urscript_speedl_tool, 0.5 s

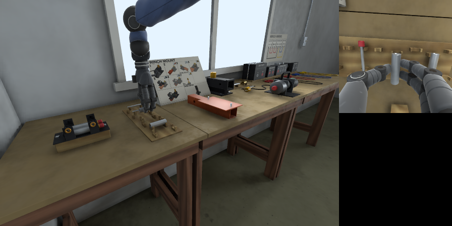R -121 240 687, 0 100 0, 52 1 -86, 16, tips 0 -20 176, 15 19 178, -15 19 178. Camera 311, -2 37 93, 100 5 0

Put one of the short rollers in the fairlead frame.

speedl(in_tool([-0.015, 0.001, -0.016, -0.02, 0.00, 0.07]), a=5)
rq_move(253)
set_thumb([0.000, 0.000, 0.000])
set_index([0.000, 0.000, 0.000])
set_middle([0.000, 0.000, 0.000])
